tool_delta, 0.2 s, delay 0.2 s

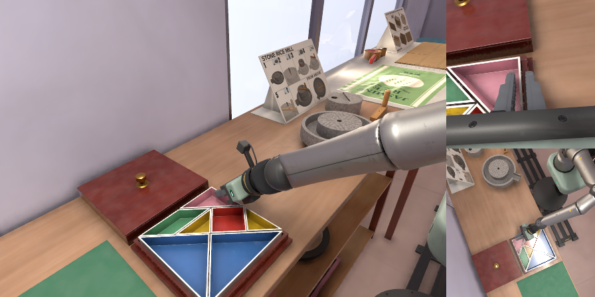R -25 502 593, -61 62 49, 69 10 72, 12. Base. Camera 554, -2 52 85, 100 5 0

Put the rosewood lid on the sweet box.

R511498491500500500501 B500500500
